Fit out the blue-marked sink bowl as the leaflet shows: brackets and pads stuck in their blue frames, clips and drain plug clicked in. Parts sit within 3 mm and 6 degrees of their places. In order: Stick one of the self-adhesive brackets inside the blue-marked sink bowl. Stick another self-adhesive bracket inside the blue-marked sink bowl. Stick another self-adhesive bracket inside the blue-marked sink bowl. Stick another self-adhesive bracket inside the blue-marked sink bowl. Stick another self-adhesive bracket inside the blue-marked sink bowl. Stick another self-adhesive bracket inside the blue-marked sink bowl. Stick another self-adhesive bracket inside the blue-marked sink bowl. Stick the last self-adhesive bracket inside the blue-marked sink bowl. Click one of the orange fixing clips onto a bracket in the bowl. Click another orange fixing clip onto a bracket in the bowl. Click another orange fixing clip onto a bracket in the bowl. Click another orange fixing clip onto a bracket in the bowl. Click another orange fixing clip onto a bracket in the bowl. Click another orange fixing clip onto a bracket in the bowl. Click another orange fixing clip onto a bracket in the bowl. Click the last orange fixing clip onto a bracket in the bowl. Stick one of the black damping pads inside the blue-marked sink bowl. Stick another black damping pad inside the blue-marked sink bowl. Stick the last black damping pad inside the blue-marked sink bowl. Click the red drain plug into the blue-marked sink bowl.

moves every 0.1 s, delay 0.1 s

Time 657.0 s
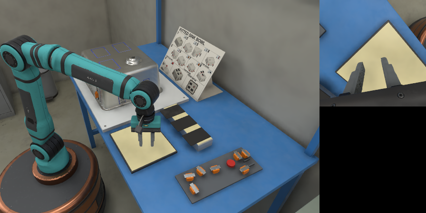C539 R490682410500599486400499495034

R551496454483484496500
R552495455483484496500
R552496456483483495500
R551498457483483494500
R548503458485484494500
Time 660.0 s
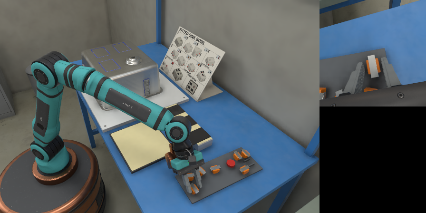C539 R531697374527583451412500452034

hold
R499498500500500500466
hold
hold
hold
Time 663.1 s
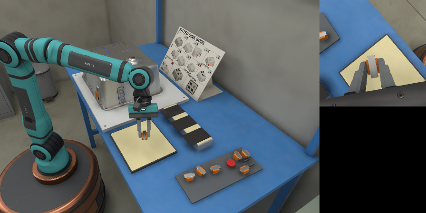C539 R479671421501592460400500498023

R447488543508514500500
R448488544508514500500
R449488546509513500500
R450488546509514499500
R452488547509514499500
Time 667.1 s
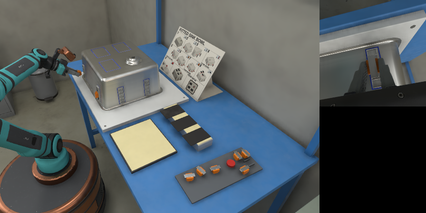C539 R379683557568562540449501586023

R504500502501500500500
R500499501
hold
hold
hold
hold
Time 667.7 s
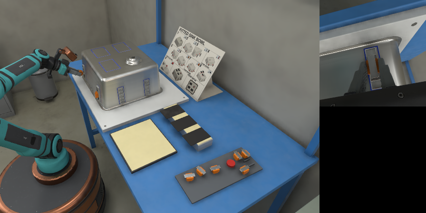C539 R380683557568561540449500586023

hold
R500500500
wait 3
R500499501
R501498501
hold
R501499500500500499500
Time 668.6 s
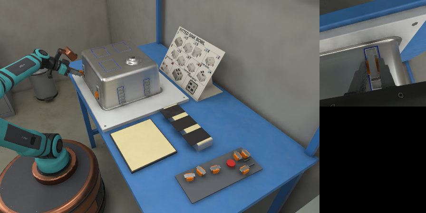C539 R380683557568561540449500586023

hold
hold
R499499500
R499499500500500500506
R500499501
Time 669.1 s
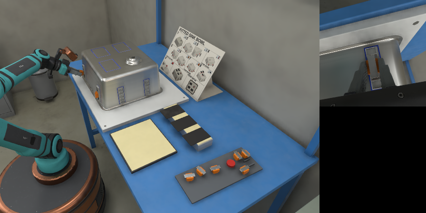C539 R381683557568561540449500586023

hold
R502499502
R503499502
R504499503
R504499503
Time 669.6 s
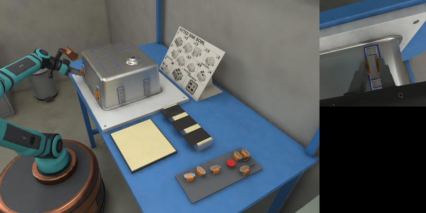C539 R382683558568561540449500586023

R504499503
R504499502
hold
R502499501
hold
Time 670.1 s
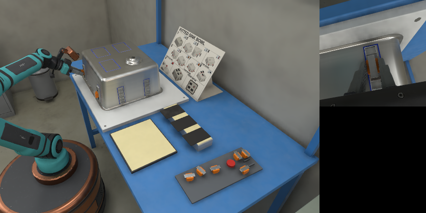C539 R383683559568561540449500586023

hold
R501499501500500500514
R501499501500500500513
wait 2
R498500499
R495500498
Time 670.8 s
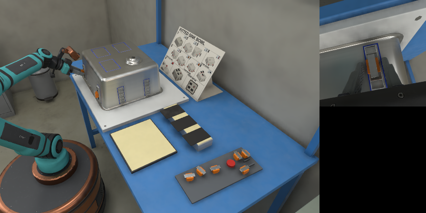C539 R383683559568561540449500586036

R490500495
R486499492
R485498491
R486498492
R490498495
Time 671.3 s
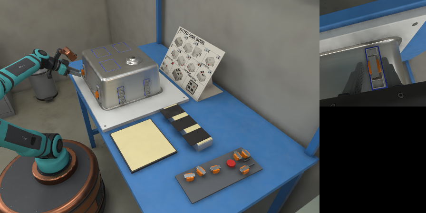C539 R379683556568561540449500586036

R494499497
hold
hold
hold
R496494496499501501503
R494489491498501503500
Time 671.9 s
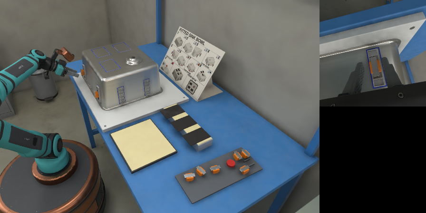C539 R376683554568562540450500586037

R498485483495501507497
R506484477493500512500
R512486475492500513500
R514488476493500513500
R515491479493500511500
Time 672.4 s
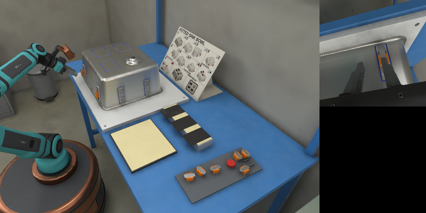C539 R379677545557575533450500587034

R517493480493500511500
R517493481494500510500
R518494481494500510500
R518493480494500509500
R519494479494500509500
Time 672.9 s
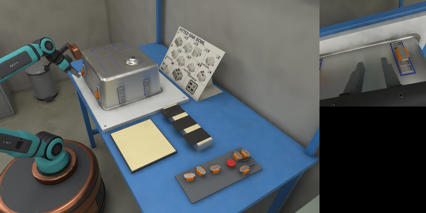C539 R386674537545585527449500586034

R519493478494499509500
R519493476494499509500
R519494474494498509500
R520495471494498509500
R520495470494497508500
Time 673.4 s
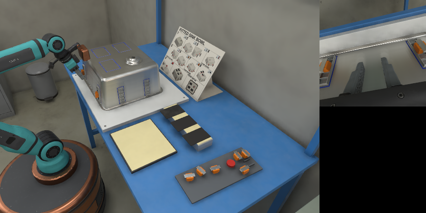C539 R395671525530593520447499585034

R522493468493497508500
R523492466493497508500
R525491463493496508500
R528492460493495508500
R531492457493494508500
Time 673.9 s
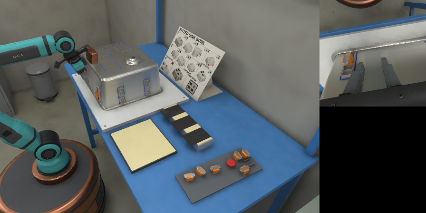C539 R404668512518597513443499582034

R535493454492493509500
R538492451492492509500
R542493449492490508500
R543495448492489507500
R544496449492489506500
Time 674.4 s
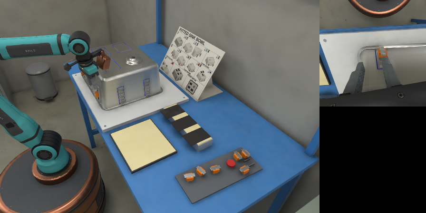C539 R421664491504600505433499574034

R544497450492489506500
R547498453492488505500
R550500455492487505500
R553501458493487504500
R555502462493487504500
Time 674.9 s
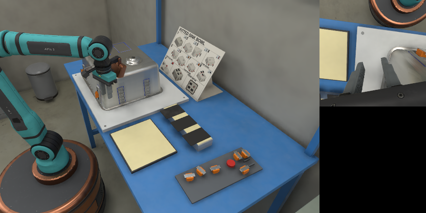C539 R444664468495600494419500558034

R558503465493487503500
R560504467493486503500
R562505470493486503500
R562506472493486503500
R563506475493487502500
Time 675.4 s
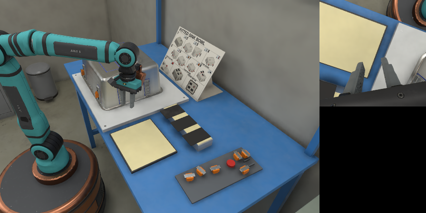C539 R471666454492598484408499540034

R562506477494487501500
R562506478494487501500
R561508478494486501500
R562508479494486501500
R562508479494486500500
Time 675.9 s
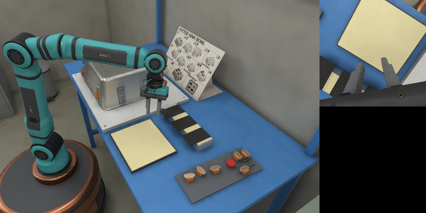C539 R500670444494596474402499520034

R563507480494487500500
R563508480495487500500
R563508479495486500500
R563508478495486499500
R563507477494486499500
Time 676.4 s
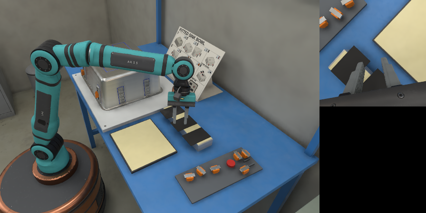C539 R529674434499594467400499500034

R563507477494486499500
R563508477494486499500
R562508476494486498500
R560509475495487498500
R558511474495487498500
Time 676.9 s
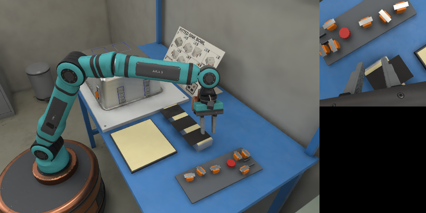C539 R554677425507592460402499481034

R555514474495487498500
R551518475495488498500
R540520480496491498500
R528522485498494498500
R515518491
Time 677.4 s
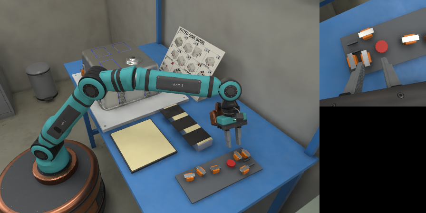C539 R578687414516589457407499463034

R506514495
R501507498499499499500
hold
R499499500
hold
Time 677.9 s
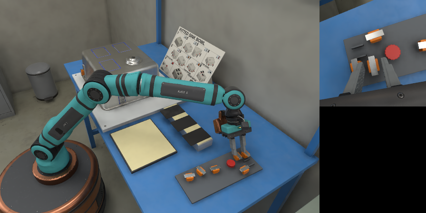C539 R580691412518588456408500462034

hold
hold
hold
R498497500
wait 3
R500503499500500500495
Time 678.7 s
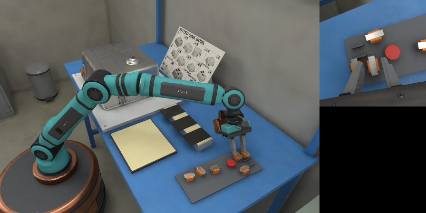C539 R580691412518588456408500462033

R501509499500499500500
R501514499
R500514500
R499510500
R499506500
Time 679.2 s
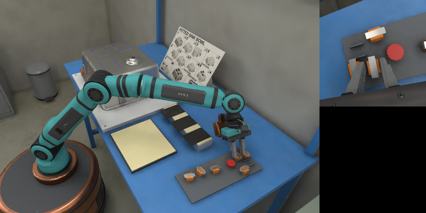C539 R581696412518588456408500461029

hold
hold
hold
R499498500500500500471
hold
hold
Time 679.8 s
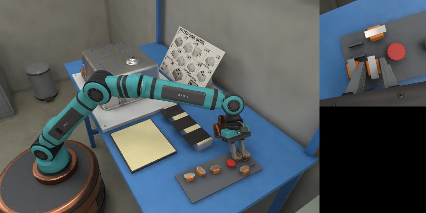C539 R581697412518588456408500461023

hold
R498496500
R499492500
R499487500
R499483499
R499482499
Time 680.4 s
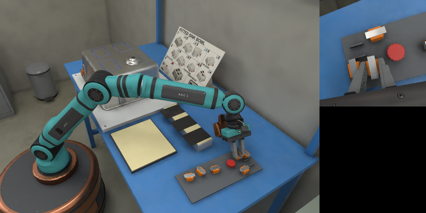C539 R581695412518588456408500461023

R498483499
R498487500
hold
hold
hold
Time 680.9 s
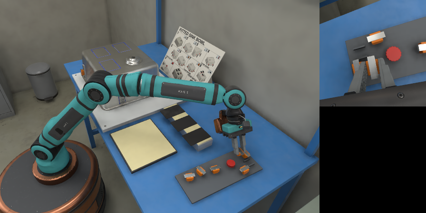C539 R581690412518588456408500461023

R497491501501500500500
R494483504502500500500
R483477514506499502500
R470477526511499505500
R458483539516499507500
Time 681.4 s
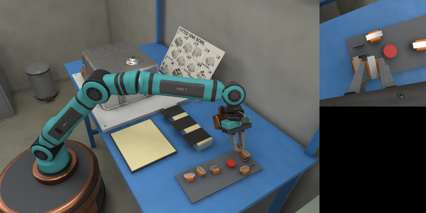C539 R576684416516591462408500460023

R452491546520499509500
R449500549521498509500
R449503549522498510500
R449504550522498510500
R450503550522498511500
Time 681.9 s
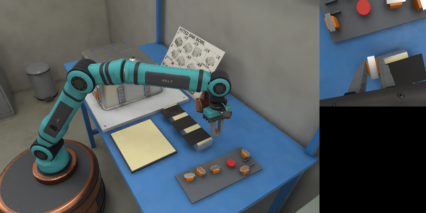C539 R555683437504600491409500458023

R449502551522498511500
R449500551522498511500
R448499553522499511500
R449498554522499510500
R449498555521498510500
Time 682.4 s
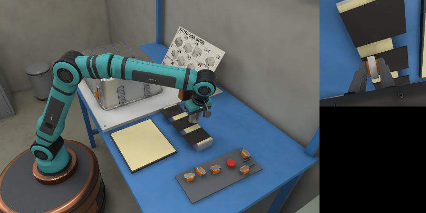C539 R533684460488597523410500456023

R450497555521498510500
R450496554521498511500
R450496553521498511500
R452498550521498512500
R453499549521498512500
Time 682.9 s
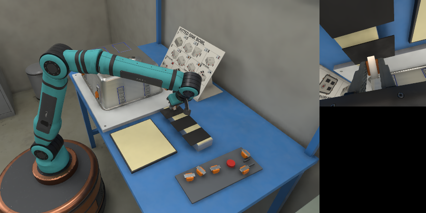C539 R511683483473582551412500453023

R455500548521498512500
R456499548521498511500
R458499547519498510500
R461500545516498509500
R468500540511499506500
